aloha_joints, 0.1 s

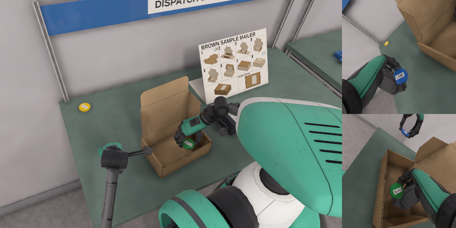R joints 28 47 -39 120 66 -68 -17, 389 -86 952, -1 2 -100, 40 92 1, 47, tips 15 14 124, 21 76 126, 4 75 125, -12 69 122, -28 71 109. L joints 9 41 -8 133 37 -88 19, 417 211 1008, 0 0 -100, -97 25 0, 46, tips 15 -17 124, 21 -78 125, 4 -78 125, -13 -70 122, -28 -73 109. Torso joints 340. Base. Camera -67 371 1834, 53 -41 -74, -55 -83 7
[0.162, 0.708, -0.136, 2.313, 0.648, -1.532, 0.337, 0.48, 0.015, -0.017, 0.124, 0.021, -0.078, 0.125, 0.004, -0.078, 0.125, -0.013, -0.070, 0.122, -0.028, -0.073, 0.109, 0.490, 0.819, -0.678, 2.099, 1.148, -1.191, -0.302, 0.49, 0.015, 0.014, 0.124, 0.021, 0.076, 0.126, 0.004, 0.075, 0.125, -0.012, 0.069, 0.122, -0.028, 0.071, 0.109, 0.340, 0.000, 0.000, 0.000]

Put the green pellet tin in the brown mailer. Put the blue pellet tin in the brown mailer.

[0.135, 0.712, -0.131, 2.347, 0.641, -1.539, 0.353, 0.32, 0.016, -0.034, 0.121, 0.020, -0.066, 0.124, 0.004, -0.072, 0.124, -0.013, -0.070, 0.122, -0.028, -0.074, 0.109, 0.459, 0.814, -0.695, 2.074, 1.121, -1.148, -0.328, 0.33, 0.016, 0.028, 0.122, 0.021, 0.066, 0.124, 0.004, 0.070, 0.124, -0.013, 0.068, 0.122, -0.028, 0.070, 0.109, 0.340, 0.000, 0.000, 0.000]
